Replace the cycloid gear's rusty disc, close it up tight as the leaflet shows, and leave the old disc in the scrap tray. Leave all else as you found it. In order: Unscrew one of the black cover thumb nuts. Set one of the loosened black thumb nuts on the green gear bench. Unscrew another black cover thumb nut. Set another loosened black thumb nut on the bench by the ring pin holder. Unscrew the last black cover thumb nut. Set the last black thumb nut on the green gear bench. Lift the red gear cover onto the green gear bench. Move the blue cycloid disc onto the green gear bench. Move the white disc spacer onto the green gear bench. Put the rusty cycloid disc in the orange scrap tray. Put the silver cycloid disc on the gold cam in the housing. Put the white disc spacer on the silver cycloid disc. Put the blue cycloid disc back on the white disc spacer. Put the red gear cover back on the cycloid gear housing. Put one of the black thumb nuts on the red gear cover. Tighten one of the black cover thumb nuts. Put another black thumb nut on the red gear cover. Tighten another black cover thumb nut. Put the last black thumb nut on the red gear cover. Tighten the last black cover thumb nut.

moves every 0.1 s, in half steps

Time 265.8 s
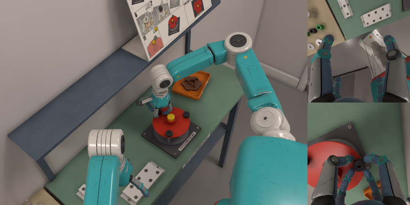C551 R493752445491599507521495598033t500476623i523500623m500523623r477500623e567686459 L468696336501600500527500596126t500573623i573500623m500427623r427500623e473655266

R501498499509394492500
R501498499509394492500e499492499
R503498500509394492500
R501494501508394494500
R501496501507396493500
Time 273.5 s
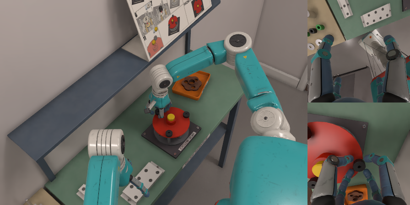C551 R492752445491599507469491595034t500476623i524500623m500524623r476500623e567686459 L468696336501600500527500596126t500573623i573500623m500427623r427500623e473655266

R501498499509394492500
R500496500508394494500
R500496500508394494500
R501498499509394492500
R501498499509396492500
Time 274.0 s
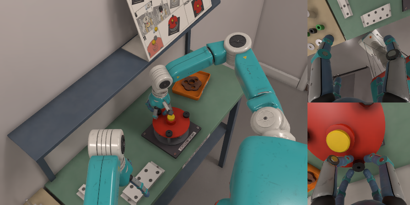C551 R492752445491599507403490523034t500476623i524500623m500524623r476500623e566686459 L468696336501600500527500596126t500573623i573500623m500427623r427500623e473655266

R503498500507402493500e499492499
R503498500504440496500
R500496500503478500500
hold
hold
Rt500503500i496500500m500496500r505500499
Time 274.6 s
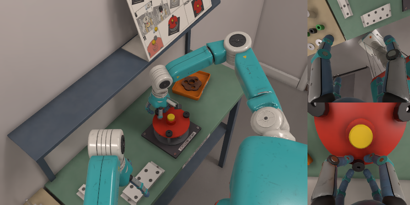C551 R492752445491599507401492486034t500476623i524500623m500524623r476500623e566685459 L468696336501600500527500596126t500573623i573500623m500427623r427500623e473655266

R501496499500502500500t500504500
R501496499500504500500t500504500i495500500m500495500r505500500
R501496499500506500500t500504500i495500500m500495500r504500500
R503498500499512501500t500504500i495500500m500495500r499500500
R503498500497524503500t500504500i495500500m500499500
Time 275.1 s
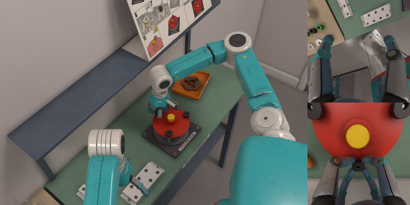C551 R492752445491599507401492492025t500481623i518500623m500519624r479500624e566685459 L468696336501600500527500596126t500573623i573500623m500427623r427500623e473655266

R503498500495556503500t500502499i496500498m500496498r505500498
R500498500493588505500t500507496i489500494m500487493r515500494
R500498500492604506500t500510494i484500491m500481490r519500492
R501498501492608509500m500482491r517500493
R503496500492606509500m500483492r516500493
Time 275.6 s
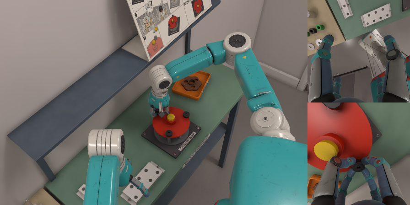C551 R492752445492599507425489565022t500482622i517500623m500518623r481500623e566686459 L468696337501600500527500596126t500573623i573500623m500427623r427500623e473655266

R503496500491606508500t500509496r515500493
R503496500491606508500t500510496i483500491m500482491r516500493
R503496500491606508500t500511494i481500489m500480489r518500491
R504496498491608508500t500510495i483500491m500482491r516500493e503494500
R504496498493608507500t500512494i481500489m500480489r518500491
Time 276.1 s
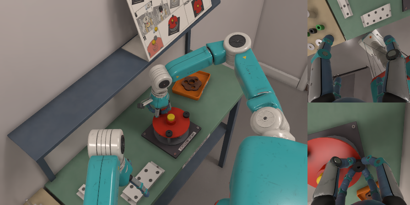C551 R492752445492599507526495596022t500482622i517500623m500518623r482500622e566686459 L468696337501600500527500596126t500573623i573500623m500427623r427500623e473655266

R503496497493606507500t500513493i478500487m501478488r519500490
R503496497491606508500t500514493m501477488r520500490
R503496497491606508500m501477488
R503496497492606509500m501478488
R503496497492606509500
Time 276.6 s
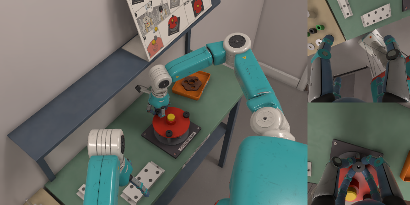C551 R492752445492599507596506529021t500482623i517500623m500517622r482500622e566687459 L468696337501600500527500596126t500573623i573500623m500427623r427500623e473655266

R503496497492606509500i477501486m501478488e503494500
R503496497492606509500m501479488
R501496496492608509500m502479489
R501496496492606509500t500515492m502479489
R501496496492606509500m502480490
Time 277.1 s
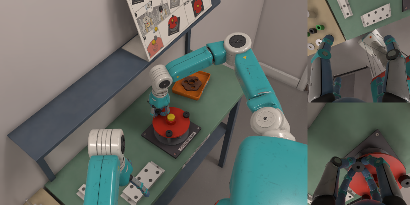C551 R492752445492599507574511434021t500482623i517500623m500517622r482500622e566687459 L468696337501600500527500596126t500573623i573500623m500427623r427500623e473655266

R500496497491606508500m502480490
R500496497491606508500m502480490
R500496497493606507500m502480490e500496500
R500496497493606507500i478500487m502480489
R500496497492606509500m502480489
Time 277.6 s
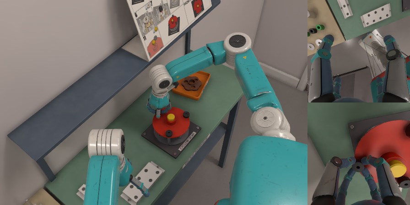C551 R492752445492599507482505402021t500482623i516500622m500517622r481500623e566687459 L468696337501600500527500596126t500573623i573500623m500427623r427500623e473655266

R500496497492606509500m502480490r521500489
R501496499493608507500i479500488m503480490
R501496499492600506500t500513493i482500490m503483492r518500491
R500496500495562506500t500511495i484500492m503484493r516500493
Rt500510495i485500492m503485493r515500493
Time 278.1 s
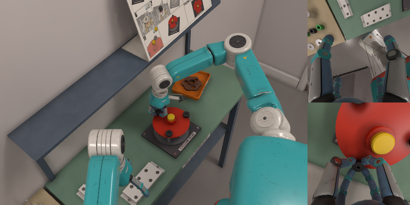C551 R492752445491599507418497443022t500482623i516500622m500518623r481500623e567687459 L468696337501600500527500596126t500573623i573500623m500427623r427500623e473655266

Rt501511494i484500491m503484492r516500492
R500498500500500500500t500510495i485500493m503485493r515500493
Rt500508497i488500495m502488495r512500495
R501496499500498500500t500503499i496500499m501496499r504500499
R501498499501494499500t500499500i501500500m500501500r499500500
R501498499501484499500t500498500i502500500m500502500r498500500
R501498499504468498500t500497500i503500500m500503500r497500500e499492499
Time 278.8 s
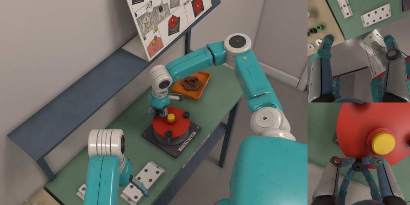C551 R492752445492599507420497440025t500481623i518500623m500519623r480500624e566687459 L468696336501600500527500596126t500573623i573500623m500427623r427500623e473655266

R500498500505438497500t500497500i503500500m500503500r497500500
R500498500508410494500
R503498500508398494500i503500500m500503500
R503496500508394494500m500502500r499500499
R503496500509394492500t500499500i502500500
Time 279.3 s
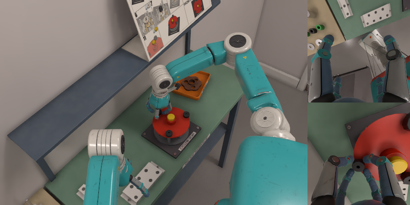C551 R492752445491599507491506401032t500477623i522500623m500523623r476500624e567687459 L468696336501600500527500596126t500573623i573500623m500427623r427500623e473655266

R501498499509394492500i502500500
R500498500509394492500
R501498501508394494500e499492499
R503498500508396494500
R501496499509394492500
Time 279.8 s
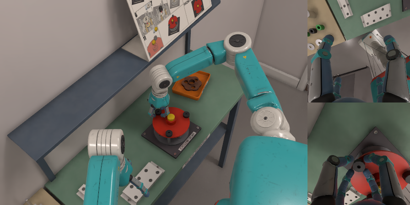C551 R492752445491599507579512440032t500476623i524500623m500522623r476500623e566686459 L468696336501600500527500596126t500573623i573500623m500427623r427500623e473655266

R504498498509394492500m500502500
R501498501508394494500m500501500
R501498501508394494500
R501496499508394494500
R501496499509394492500
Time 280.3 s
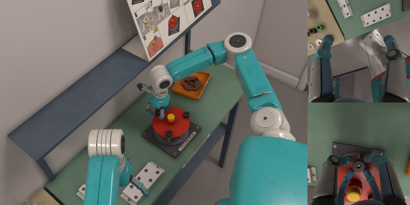C551 R492752445491599507593506536034t500476623i524500623m500524623r476500623e567687459 L468696336501600500527500596126t500573623i573500623m500427623r427500623e473655266

R501498499509394492500
R500498500508394494500
R503498500508394491500e500496500
R504498501509396492500
R503496500508396494500
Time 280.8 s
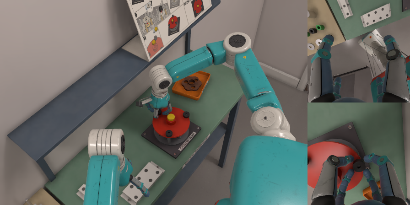C551 R492752445492599507520494598034t500476623i524500623m500524623r476500623e566686459 L468696336501600500527500596126t500573623i573500623m500427623r427500623e473655266

R501498499508394494500
R500498500508394494500
R500498500509394492500
R501496499509394492500e499492499
R503496500509394492500
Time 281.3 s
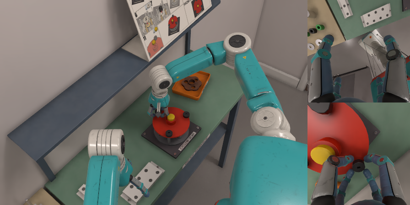C551 R492752445491599507427489568034t500476623i524500623m500524623r476500623e566686459 L468696336501600500527500596126t500573623i573500623m500427623r427500623e473655266

R501496501508394494500
R501498499507394493500
R501498499508402494500
R501498499507440495500
R503498500503480497500
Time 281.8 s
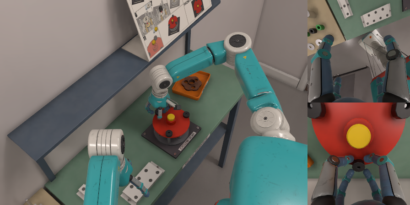C551 R492752445491599507401492488034t500476623i524500623m500524623r476500623e566686459 L468696336501600500527500596126t500573623i573500623m500427623r427500623e473655266

hold
hold
R500496500t500504500i497500500m500496500r503500500
Rt500505500i496500500m500495500r504500500
R501496499499504501500t500505500
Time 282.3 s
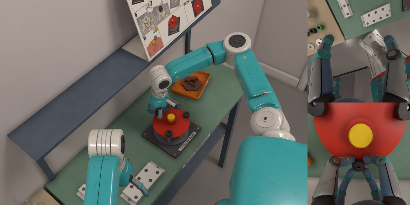C551 R492752445492599507401493487027t500480623i521500623m500521623r479500623e566686459 L468696336501600500527500596126t500573623i573500623m500427623r427500623e473655266

R503498500499506501500t500505500i496500500m500495500r504500500
R503498500499512501500t500500499i496500500m500495500r504500500
R501498499499524501500t500499500i496500501m500499500r504500501
R500498500496556504500t500507497i492500497m500491496r507500497
R500498500492588506500t500521489i475500484m500473483r525500484
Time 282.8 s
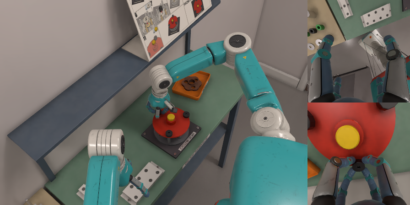C551 R492752445491599507401491512024t500481623i519500624m500519624r481500624e566686459 L468696336501600500527500596126t500573623i573500623m500427623r427500623e473655266

R503498500492602506500t500531479i462500468m500461468r538500468
R501496499492606506500t500533476i460500463m500458462r540500463e496496499
R501496499493606507500t500531476r539500465
R500494500492606509500
R500494500492606509500
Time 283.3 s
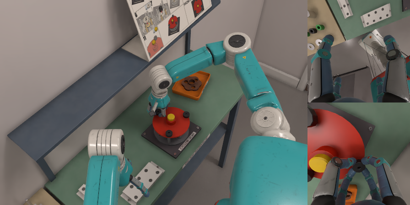C551 R492753445492599507466491593020t500484622i517500622m500517623r483500621e566686459 L468696337501600500527500596126t500573623i573500623m500427623r427500623e473655266

R500494500492606509500t500531477r539500466
R501494499492606509500
R501494499492606509500
R503494500492606509500e499494499
R503494500492606509500
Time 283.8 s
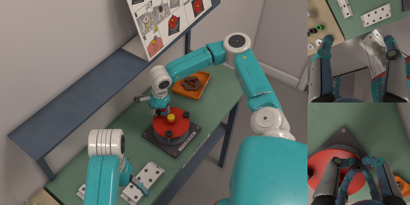C551 R492753445492599507561499579020t500483622i517500622m500517622r483500621e566687459 L468696337501600500527500596126t500573623i573500623m500427623r427500623e473655266

R501494499492604509500
R501494499492606509500r538500467
R501494499492606509500
R501494499492602509500i460500463m500460464
R501494499493584507500
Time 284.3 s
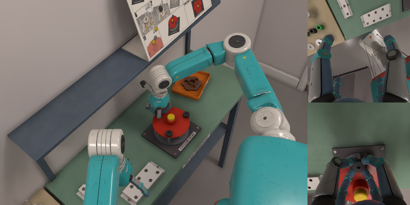C551 R492753445492599507600508502020t500483623i517500622m500517622r483500621e566687459 L468696337501600500527500596126t500573623i573500623m500427623r427500623e473655266

R501494499495566506500
R501494499498558506500t500532476m500460466r538500468
R501494499498554506500e499494499
R501494499499540504500
R501496499500498500500
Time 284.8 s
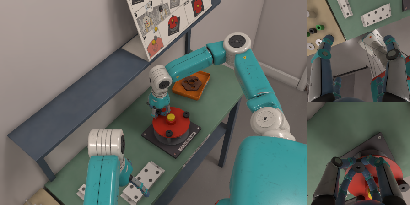C551 R492753445492599507588510453020t500483623i517500622m500516621r483500621e566687459 L468696337501600500527500596126t500573623i573500623m500427623r427500623e473655266

hold
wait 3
Rt500530479i463499468m500463471r536499472
R501494499t500515492i480500488m500481490r519500490
Rt500499500i500500501m500499500r500500501
R501490499t500498500i501500500m500501500r499500500
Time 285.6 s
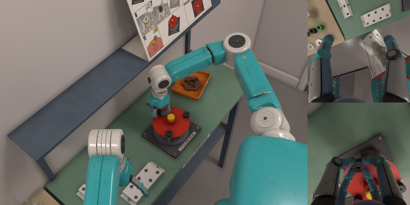C551 R492753445492600506591509460022t500482623i518500623m500517622r482500622e566687459 L468696337501600500527500596126t500573623i573500623m500427623r427500623e473655266

R501484499t500497500i502500500m500502500r498500500
R506476500t500497500i503500499m500503500r497500499
R524462503500498500500t500491500i509500499m500509500r490500500
R547452507500494497500t500483500i518500500m500518501r481500501
R574450510500490497500t500482500i520500501m500520501r481500501
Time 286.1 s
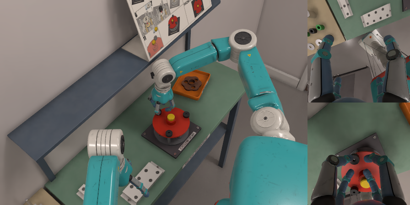C551 R497745446492600506592509461041t500472623i527500623m500526623r473500622e572682459 L468696336501600500527500596126t500573623i573500623m500427623r427500623e473655266

R593452513498488496500t500487500r486500501
R602458515497488495500i508500500r492500500
R603462513497488495500
R604464512498486496500
R606466513498486496500
